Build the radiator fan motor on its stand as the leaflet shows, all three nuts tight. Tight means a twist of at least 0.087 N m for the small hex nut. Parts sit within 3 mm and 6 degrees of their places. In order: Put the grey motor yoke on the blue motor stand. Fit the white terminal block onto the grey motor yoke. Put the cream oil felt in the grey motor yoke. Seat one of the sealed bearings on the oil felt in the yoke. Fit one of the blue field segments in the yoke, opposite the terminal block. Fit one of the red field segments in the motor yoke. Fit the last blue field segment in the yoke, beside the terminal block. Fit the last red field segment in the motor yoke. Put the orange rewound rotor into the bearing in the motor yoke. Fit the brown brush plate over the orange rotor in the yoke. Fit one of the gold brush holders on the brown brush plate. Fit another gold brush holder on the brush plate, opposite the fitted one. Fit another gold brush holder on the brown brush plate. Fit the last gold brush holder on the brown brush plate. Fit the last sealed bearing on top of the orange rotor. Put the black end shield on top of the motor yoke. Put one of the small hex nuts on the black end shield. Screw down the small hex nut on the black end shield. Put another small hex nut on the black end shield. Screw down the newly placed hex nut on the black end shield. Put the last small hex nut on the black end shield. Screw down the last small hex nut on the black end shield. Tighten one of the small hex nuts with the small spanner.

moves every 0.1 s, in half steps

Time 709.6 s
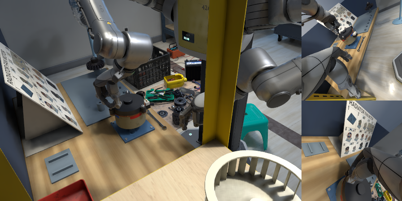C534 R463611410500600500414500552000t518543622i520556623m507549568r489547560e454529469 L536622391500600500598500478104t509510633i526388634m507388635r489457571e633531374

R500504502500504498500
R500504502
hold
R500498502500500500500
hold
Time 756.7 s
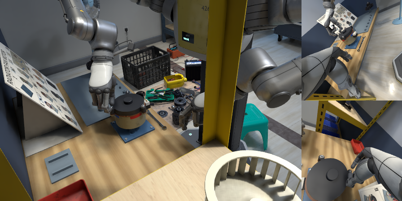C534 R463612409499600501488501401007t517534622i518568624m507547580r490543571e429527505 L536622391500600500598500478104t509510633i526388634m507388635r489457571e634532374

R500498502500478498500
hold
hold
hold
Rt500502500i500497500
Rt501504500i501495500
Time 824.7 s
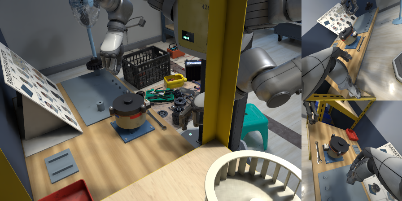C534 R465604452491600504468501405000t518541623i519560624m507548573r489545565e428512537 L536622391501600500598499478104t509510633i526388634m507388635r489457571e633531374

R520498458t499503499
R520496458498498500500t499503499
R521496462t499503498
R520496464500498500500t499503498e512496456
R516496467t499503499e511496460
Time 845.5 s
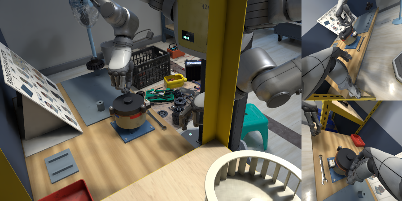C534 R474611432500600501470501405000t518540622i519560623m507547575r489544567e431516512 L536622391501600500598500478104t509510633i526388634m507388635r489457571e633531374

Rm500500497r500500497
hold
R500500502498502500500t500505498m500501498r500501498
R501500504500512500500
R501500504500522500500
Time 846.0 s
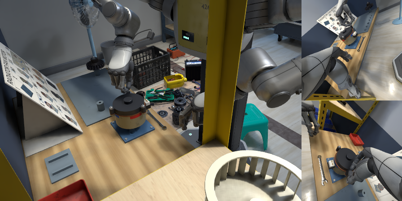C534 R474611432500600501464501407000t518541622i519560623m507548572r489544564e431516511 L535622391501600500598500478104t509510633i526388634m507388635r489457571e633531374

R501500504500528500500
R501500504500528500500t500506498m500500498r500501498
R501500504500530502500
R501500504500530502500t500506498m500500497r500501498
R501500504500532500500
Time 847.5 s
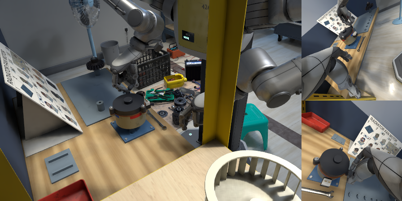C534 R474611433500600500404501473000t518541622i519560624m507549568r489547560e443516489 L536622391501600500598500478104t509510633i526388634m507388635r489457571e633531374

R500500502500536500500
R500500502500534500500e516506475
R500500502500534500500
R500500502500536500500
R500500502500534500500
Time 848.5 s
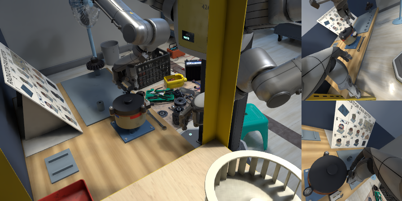C534 R474611433500600501407500538000t518541623i519560624m507549567r489547560e449521478 L536622391501600500598500478104t509510633i526388634m507388635r489457571e633531374

R500500502500532500500t500506497
R500500502500530500500t500506497
R500500502500530498500t500506497
R500500502500530498500t500506497
R500500502498528500500t500506497
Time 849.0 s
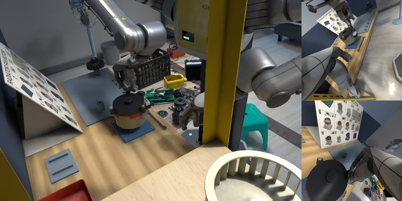C534 R474611433501600500423501563000t518541622i519560624m507549567r489547560e449524476 L535622391501600500598500478104t509510633i526388634m507388635r489457571e633531374

R500500502498526500500t500506498
R500500502500524500500t500506498
R500500500500514500500t500506498
Rt500506497
Rt500506497
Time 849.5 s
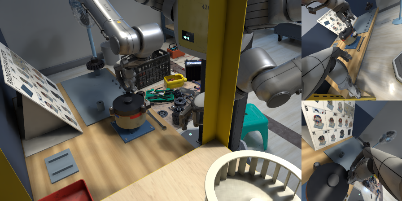C534 R474611433501600500432500573000t518541622i519560624m507549567r489547560e449526475 L536622391500600500598500478104t509510633i526388634m507388635r489457571e633531374

Rt500506497
R499500502500500500500t500506498
Rt500506498
Rt500504498i501496498
Rt500501499i500499499
Rt500499500i500501500
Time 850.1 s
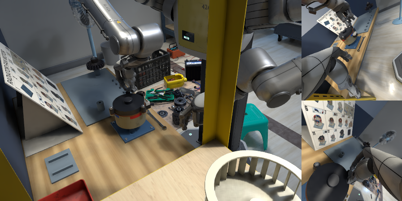C534 R474611433501600500432500573000t518540622i519560624m507549567r489547560e449526475 L536622391501600500598500478104t509510633i526388634m507388635r489457571e633531374

hold
R500500502t500499500i500502500
Rt500498500
Rt499496500i499504500
Rt499495500i499506500m500499504r500498504
Ri499505500m500499506r500497507
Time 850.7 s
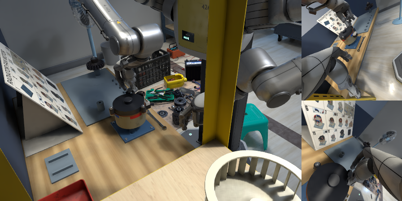C534 R474611433501600500432500573004t517537622i519565624m507548568r489546561e449526475 L536622391501600500598500478104t509510633i526388634m507388635r489457571e633531374

Rm500500506r500497507
R501498504500498500500m500500507r500499506
R501498504500488500500m500500506r500500504
R501498504500478500500m500499504r500500503
R499498504500472500500m500500502e505486503
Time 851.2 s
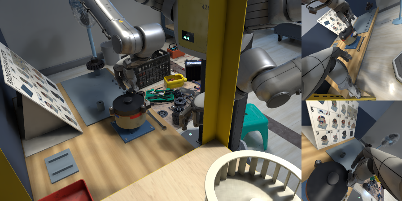C534 R474611433501600500426500567007t517534622i518568624m507547578r489544570e449525476 L536622391501600500598500478104t509510633i526388634m507388635r489457571e633531374

R499498504500470500500m500500502
R500498502498470500500
R500498502498470500500
R499498502500470500500
R499498502500470500500
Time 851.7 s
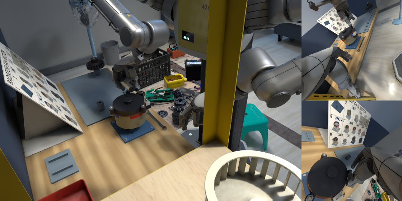C534 R474611433501600500410500543007t517534622i518568624m507547580r489543571e449522478 L536622391500600500598500478104t509510633i526388634m507388635r489457571e633531374

R500498502500468500500
R501498504500466500500
R499498504500466500500
R499498504500466500500
R499498504500466500500
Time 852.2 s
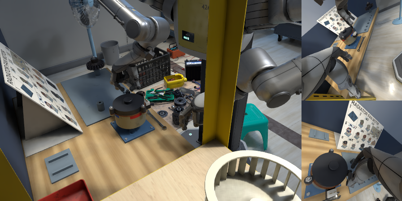C534 R474611433501600501401500512007t517534622i518568624m507547580r489543571e447519481 L536622391500600500598500478104t509510633i526388634m507388635r489457571e633531374

R499498504498466500500
R499498502498466499500
R499498502500466498500
R499500504500466500500
R501500504498466500500
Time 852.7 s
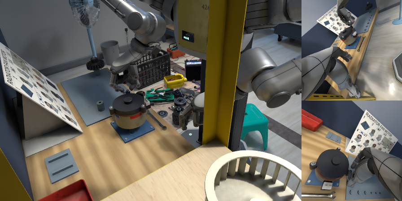C534 R474611433501600501402501479007t517534622i518568624m507547580r489543571e444517487 L535622391501600500598500478104t509510633i526388634m507388635r489457571e633531374

R500498502498466500500
R500498502500464500500e489492523
R500498502500466500500
R500498502500466500500
R499498502500466498500
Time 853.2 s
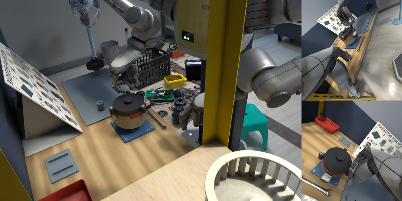C534 R474611432500600501414501448007t517534622i518568624m507547580r489543571e440515493 L536622391500600500598500478104t509510633i526388634m507388635r489457571e633531374

R499498504498466499500
R500498502498466500500
R500498502500468500500
R500498502500468500500
R499498502500468498500
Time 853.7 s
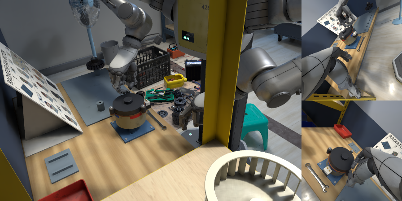C534 R474611432499600501435500424007t517534622i518568624m507547580r489543571e435515501 L536622391500600500598500478104t509510633i526388634m507388635r489457571e633531374

R499498504500470498500
R499498504498470499500
R499498502498470500500e488502526
R500500502500472500500e491500523
R502498501500474498500e489504523
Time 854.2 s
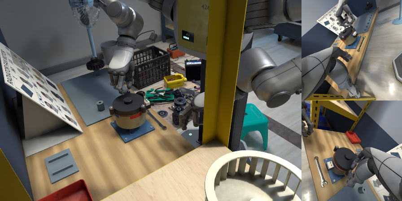C534 R474611432499600501460501408007t517534622i518568624m507547580r489543571e432516509 L536622391501600500598500478104t509510633i526388634m507388635r489457571e633531374

R500498502500476498500e489506521
R499498502500486500500
hold
hold
hold
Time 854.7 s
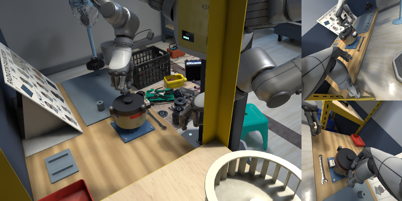C534 R474611432499600501470501405007t517534622i518568624m507547580r489543571e431516512 L535622391501600500598500478104t509510633i526388634m507388635r489457571e633531374

hold
Rt500503500i500496500
Rt501505500i501495500
R501498504i501495500
Rt501505500i501495500
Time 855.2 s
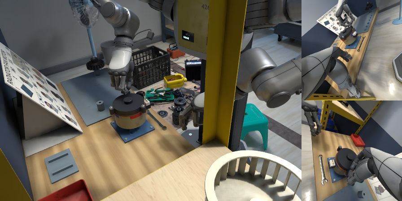C534 R475611432499600501470501405000t518539622i519563624m507547580r489543571e431516512 L535622391501600500598500478104t509510633i526388634m507388635r489457571e633531374

Rt501505500i500495500
Ri500495500
Rt500501500i500499500
Rt500503499i501497498m499500499
Rt500505498i501495497m500500496r500500497
hold
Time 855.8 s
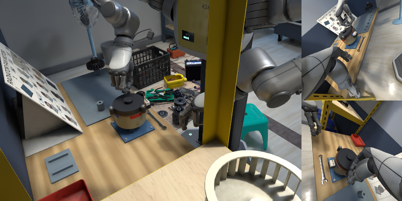C534 R475611432499600501470501405000t518541623i519560624m507548578r489543569e431516512 L536622391501600500598500478104t509510633i526388634m507388635r489457571e633531374

Rt501506498i501494498m500500497r500500497
Rt501507497i501493497m500500497r500500497
Rt501507497m500500497r500500497
hold
Rt501507498i501494497m500500497r500501497
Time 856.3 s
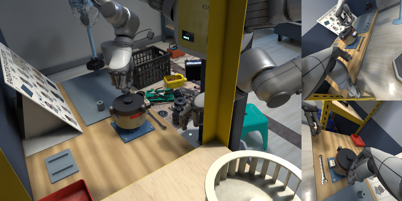C534 R475611432499600501470501405000t518540623i519560624m507548573r489543565e431516512 L536622391501600500598500478104t509510633i526388634m507388635r489457571e633531374

hold
Rm500500497r500501497
R499500502500506500500t501507497m500500497
R499502502500518500500
R499502504498526500500t501507497m500501498r500501498
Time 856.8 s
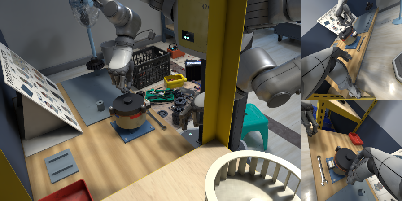C534 R474611432499600501462501408000t518540622i519560624m507548569r489545562e431516511 L536622391500600500598500478104t509510633i526388634m507388635r489457571e633531374

R501500504500528500500
R501500504500530500500
R501500504500530500500
R501500504500530500500
R501500504500532500500
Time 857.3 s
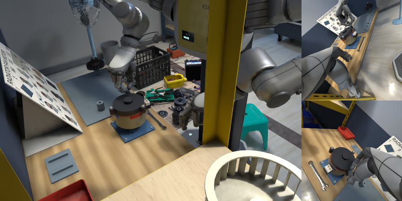C534 R474611432500600501437501422000t518541622i519560624m507549568r489546560e434516504 L536622391501600500598500478104t509510633i526388634m507388635r489457571e633531374

R501500504500532500500
R501502504500532500500e520498466
R501502504500534500500
R501500504500534500500
R501500504500534500500
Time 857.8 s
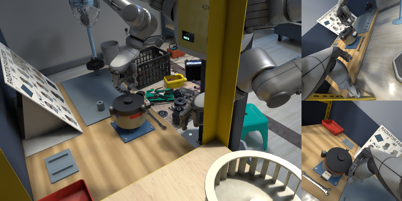C534 R474611432501600501416501445000t518541622i519560624m507549568r489546560e439515496 L536622391501600500598500478104t509510633i526388634m507388635r489457571e633531374

R501500504500536500500
R501500504500536502500
R501500504500534502500
R501500504500534500500
R499500504500536500500
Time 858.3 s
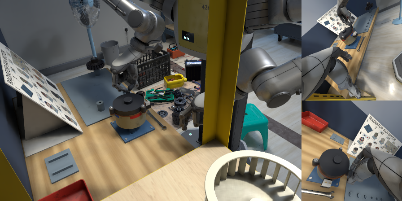C534 R474611433500600500403500476000t518541622i519560624m507549568r489546560e443516488 L536622391501600500598500478104t509510633i526388634m507388635r489457571e633531374

R499500504500536500500
R499500504500534500500
R501500504500534500500
R501502504500536500500
R500502502500536500500
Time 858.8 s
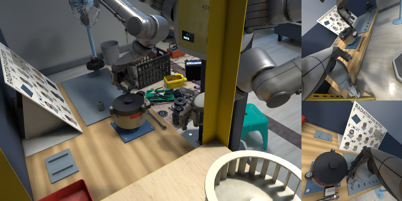C534 R474611433500600500401500510000t518540622i519560624m507549568r489546560e446519482 L536622391501600500598500478104t509510633i526388634m507388635r489457571e633531374

R500502502500534500500
R499500502500532500500e508508484
R499500502500532498500e507508486
R499500502500534500500
R500500502500532500500
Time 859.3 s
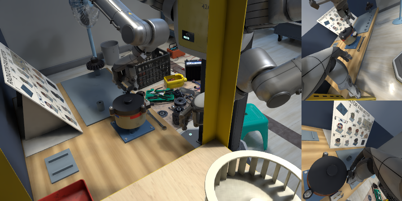C534 R474611433501600501409500541000t518540623i519560624m507549568r489546560e448521478 L536622391501600500598500478104t509510633i526388634m507388635r489457571e633531374

R500500502500530500500
R500500502500530500500
R500502502500530500500
R500502502500530500500
R500502502498528499500e504506493
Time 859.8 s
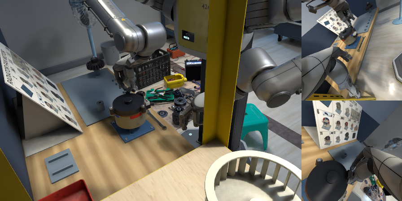C534 R474611433501600501424500565000t518540622i519560624m507549568r489546560e449525476 L536622391500600500598500478104t509510633i526388634m507388635r489457571e633531374

R500500502498526499500e513490493
R500500502500520500500e515490492
Re509498496
hold
hold
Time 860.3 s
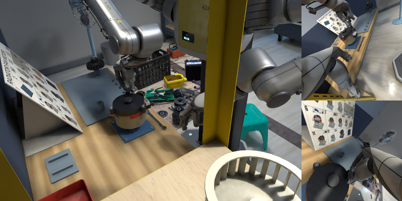C534 R474611433501600500432500573000t518541622i519560624m507549568r489546560e451523475 L536622391500600500598500478104t509510633i526388634m507388635r489457571e633531374

hold
hold
hold
Rt500506498i501496498r500501500
Rt500502499i500499499
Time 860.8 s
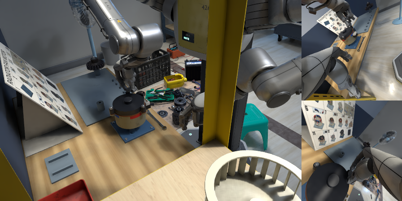C534 R474611433501600500432500573000t518541622i519560624m507549568r489546560e451523475 L536622391500600500598500478104t509510633i526388634m507388635r489457571e633531374

Rt500499500i500501500r500499500
Rr500499500
Rt500498500i500501500
Rt500498500i500502500
Rt499496500i499504500
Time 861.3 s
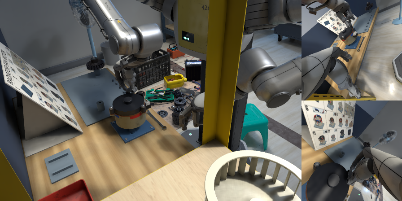C534 R474611433501600500432500573000t518539622i519562623m507549568r489545560e451523475 L536622391501600500598500478104t509510633i526388634m507388635r489457571e633531374

Rt499495500i499506500m500499503r500499503
Rm500499507r500499506
Rm500498508r500499508
Rm500499508r500499506
R499498502500490500500r500499505
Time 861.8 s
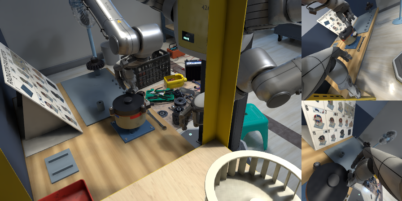C534 R474611433501600500432500573007t517534622i518567623m507546577r489544568e451523475 L536622391501600500598500478104t509510633i526388634m507388635r489457571e633531374

R499500502500478500500
R501498504498472500500m499501502r500500502
R501498504498472500500
R500498502500470500500
R499498502500470500500
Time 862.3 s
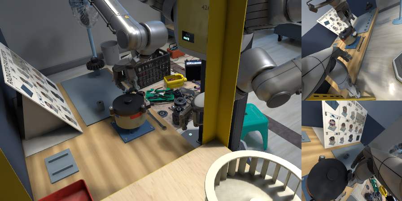C534 R474611433501600501414500551007t517534622i518568624m506547580r489543571e451520477 L536622391500600500598500478104t509510633i526388634m507388635r489457571e633531374

R499498504500470500500
R499498504500468500500
R501498504500468500500
R501498504500468500500
R499498504498468500500
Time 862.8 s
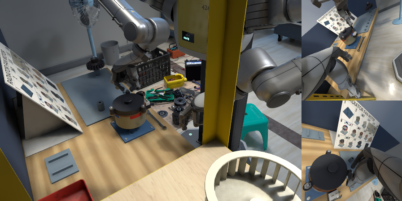C534 R474611433501600501403500523007t517534622i518568624m506547580r489543571e450518479 L536622391500600500598500478104t509510633i526388634m507388635r489457571e633531374

R499498504498466500500
R501498504500466500500
R500498502500466500500e495488514
R500498502500466500500e494488516
R500498502500466500500e488492517
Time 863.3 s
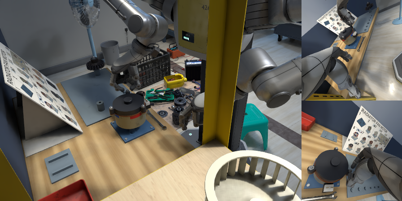C534 R474611433500600501400500490007t517534622i518568624m506547580r489543571e448514484 L536622391500600500598500478104t509510633i526388634m507388635r489457571e633531374

R499498502498464500500e484494520
R499500504498464500500e485494522
R499500504500466498500
R500498502500466498500
R500498502500466500500
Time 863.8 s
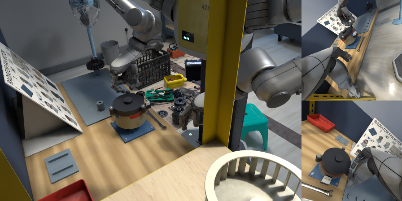C534 R474612433500600501409501458007t517534622i518568624m506547580r489543571e444513490 L535622391501600500598500478104t509510633i526388634m507388635r489457571e633531374

R499498504500466500500
R499498502498466500500
R499498504498466500500
R501498504500466500500
R501498504500468498500
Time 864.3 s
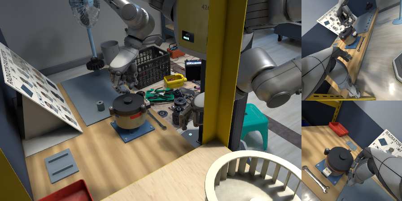C534 R474611433499600501428501430007t517534622i518568624m506547580r489543571e439513498 L536622391500600500598500478104t509510633i526388634m507388635r489457571e633531374

R500498502500468498500
R499500502500468500500e484500529
R499500502498470500500e486500526
R500498502498470499500e484504529
R500498502500470498500
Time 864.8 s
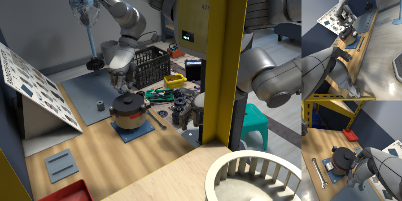C534 R474612432499600501452501412007t517534622i518568624m506547580r489543571e435513505 L536622391500600500598500478104t509510633i526388634m507388635r489457571e633531374

R500498502500472498500
R500498502500474500500
R499498502500476500500
R500498502500484498500
hold
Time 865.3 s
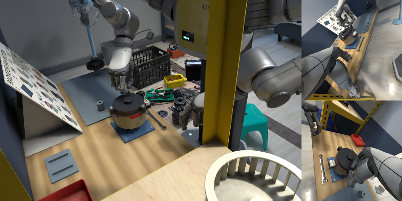C534 R475611432500600501471501404007t517534622i518568624m506547580r489543571e432513511 L536622391501600500598500478104t509510633i526388634m507388635r489457571e633531374

hold
R501498504t500502500i500499500
Rt501505500i501495500
hold
Rt501505500i500495500
Rt501505500i500495500
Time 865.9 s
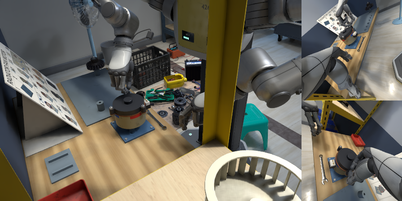C534 R475611432500600501470501404000t518540622i519563624m506547580r489543571e432514512 L536622391501600500598500478104t509510633i526388634m507388635r489457571e633531374

Rt501505500i500495500
Rt501505500i501495500
Rt500502499i500498499
Rt501505498i501495497m500500498r500500498
Rm500500496r500500497
Rt501506498i501494497r500500497
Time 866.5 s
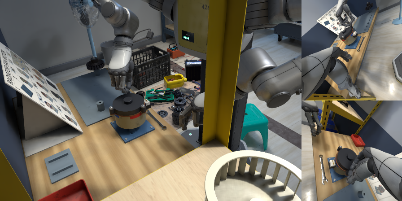C534 R475611432500600501470501404000t518541623i519561624m506547578r489543569e432513512 L536622391501600500598500478104t509510633i526388634m507388635r489457571e633531374

Rt501507498i501493497m500500497r500500497
Rm500500497r500500497
Rm500500497r500500497
hold
Rt501507497m500500497r500501497
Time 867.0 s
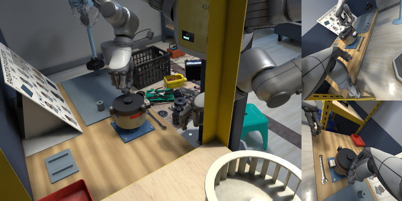C534 R475611432500600501470501404000t518542623i519561624m507547573r489543565e432513512 L536622391501600500598500478104t509510633i526388634m507388635r489457571e633531374

hold
R500500502498502500500t501507497m500500497r500501497
R500500502498512500500m500500497r500501498
R500500502500522500500
R500502502500526500500m500501498r500502499
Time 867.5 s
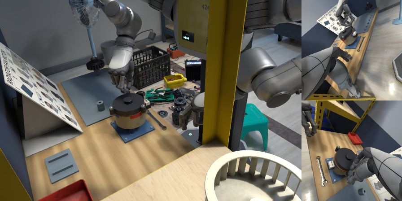C534 R475611432500600501460501408000t518541623i519561624m507547569r489545561e433514510 L536622391501600500598500478104t509510633i526388634m507388635r489457571e633531374

R500502502500528500500
R500500502500530500500
R499500502500532500500e518494467
R499500502500532502500e520494466
R500500502500532502500e516500467
